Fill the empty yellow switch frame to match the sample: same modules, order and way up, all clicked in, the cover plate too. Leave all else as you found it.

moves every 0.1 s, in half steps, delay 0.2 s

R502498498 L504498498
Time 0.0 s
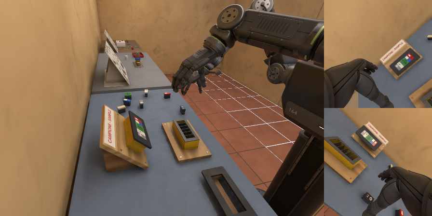C531 R543595454502600500404502474081t513490603i518589604m503590605r489590602l476588586e614496476 L522549370499600500596501526080t513510603i518411604m503410605r489410602l476412586e596515321

hold
L504498496 B500499500
L505500493 B500498500
L505500493 B501497500
L507498491 B501496500
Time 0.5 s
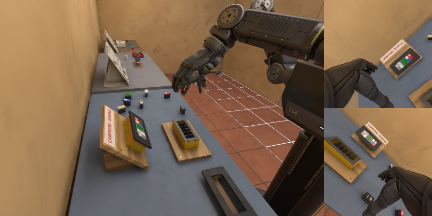C531 R543595454502600500404502474081t513490603i518589604m503590605r489590602l476588586e613496476 L522549370500600500596500526080t513510603i518411604m503410605r489410602l476412586e596515321

L507498487 B501495500
L508498485 B501494500
R504498500 L510498483 B501493500
L512498481 B501492500
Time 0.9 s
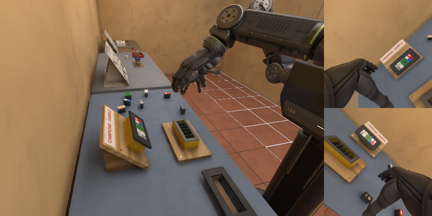C531 R542595456502600500404502473081t513490603i518589604m503590605r489590602l476588586e613496477 L521549370499600500596501527080t513510603i518411604m503410605r489410602l476412586e596515321

L512498479 B501491500
L513498476 B501490500
L513500474 B502489500
L513498472 B502489500
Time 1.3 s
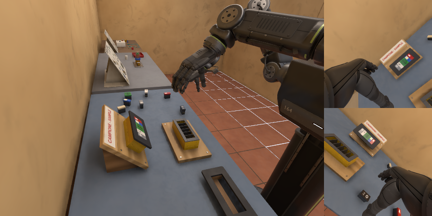C531 R541595459502600500404502473081t513490603i518589604m503590605r489590602l476588586e611496480 L522549370499600500596501526080t513510603i518411604m503410605r489410602l476412586e595514321

L513498472 B502488500
L515498470 B502487500
L519498470 B502486500
L516498468 B502486500
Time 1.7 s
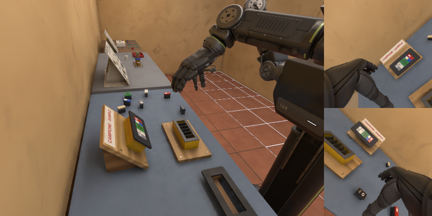C531 R539595463502600500404502473081t513490603i518589604m503590605r489590602l476588586e609496484 L521549370499600500596501527080t513510603i518411604m503410605r489410602l476412586e595514320

L516498466 B502485500
L518498464 B502485500
L518500462 B502484500
L520500461 B503484500
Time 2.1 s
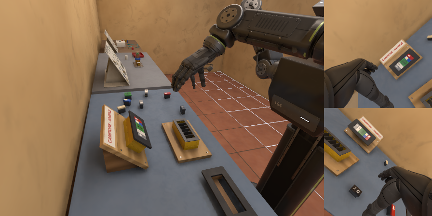C531 R536595469502600500404502473081t513490603i518589604m503590605r489590602l476588586e607496490 L521549370499600500596501527080t513510603i518411604m503410605r489410602l476412586e594513320

L520500461 B503483500
L519498460 B503483500
L519498458 B502483500
L519498460 B502483500
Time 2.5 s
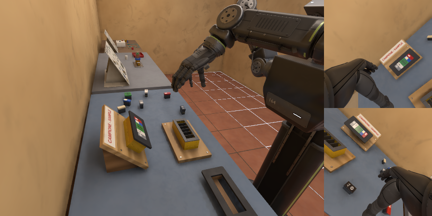C531 R533595475502600500404502473081t513490603i518589604m503590605r489590602l476588586e604496496 L521549370499600500596501527080t513510603i518411604m503410605r489410602l476412586e594513320

L521498459 B503482500
L521498457 B503482500
L519500458 B503482500
L519500458 B503482499
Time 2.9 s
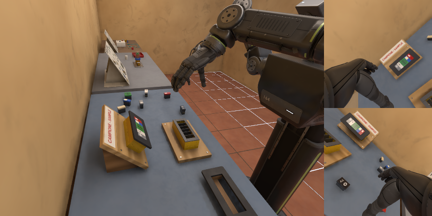C531 R531595481502600500404502473081t513490603i518589604m503590605r489590602l476588586e601496503 L522549370499600500596501526080t513510603i518411604m503410605r489410602l476412586e595514320

L521498457 B503482500
L519498459 B502482500
L519498459 B502482500
L519498459 B503483500
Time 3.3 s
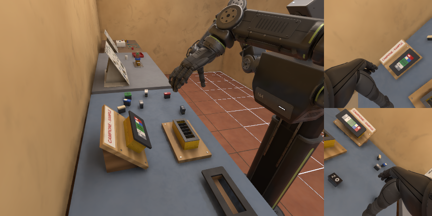C531 R528595488502600500404502474081t513490603i518589604m503590605r489590602l476588586e598496510 L521549370499600500596501526080t513510603i518411604m503410605r489410602l476412586e595514321

L519498459 B503483500
L517498460 B502483500
L518498462 B502484500
L520498465 B503485500
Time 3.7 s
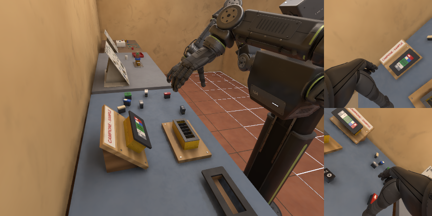C531 R524595496502600500404502474081t513490603i518589604m503590605r489590602l476588586e595496516 L521549370499600500596501526080t513510603i518411604m503410605r489410602l476412586e596515322

L520498463e524502477 B503485500
L516500464 B502485500
L516500466 B502486500
L516500468 B502487500
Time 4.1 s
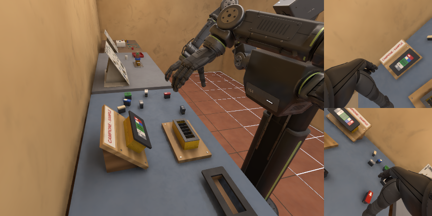C531 R522595502502600500404502474081t513490603i518589604m503590605r489590602l476588586e592496522 L521549370499600500596501526080t513510603i518411604m503410605r489410602l476412586e597516324

L517500470 B502487500
L515498470 B502488500
L513498474 B502489500
L511498477 B501490500
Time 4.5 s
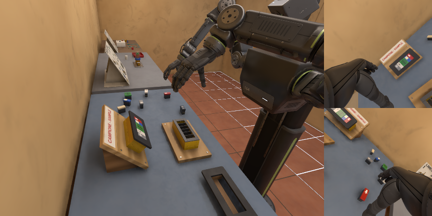C531 R520595507502600500404502474081t513490603i518589604m503590605r489590602l476588586e590496527 L522549370499600500596501526080t513510603i518411604m503410605r489410602l476412586e599517325

L511500477 B501490500
L512498479 B501491500
L512498481 B501492500
L508498483 B501494500
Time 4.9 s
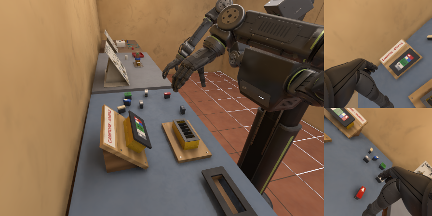C531 R518595511502600500404502474081t513490603i518589604m503590605r489590602l476588586e588496532 L522549370499600500596501526080t513510603i518411604m503410605r489410602l476412586e600518327

L508500485 B501495500
L509500487 B501495500
L507500489 B501496500
L505498493 B501497500
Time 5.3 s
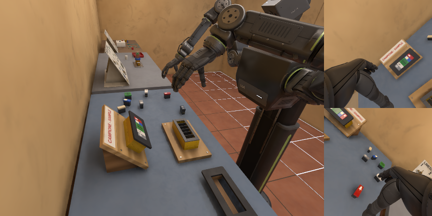C531 R517595513502600500404502474081t513490603i518589604m503590605r489590602l476588586e587496534 L522549370499600500596501526080t513510603i518411604m503410605r489410602l476412586e601519327

L505498495
hold
hold
hold
